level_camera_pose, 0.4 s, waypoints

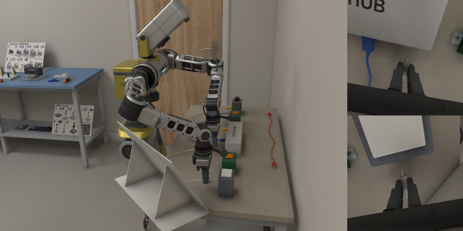R 102 762 1184, 6 100 -1, -22 0 -97, 10. L 173 763 1491, 6 100 -2, -22 0 -98, 10. Base. Camera 806, -1 37 93, 100 4 0
R525691546506600499478500403010 L543691623506600498478500402010 B500500500

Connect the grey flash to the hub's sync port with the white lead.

R528691543507600499478500403000 L546691624507600498478500402000
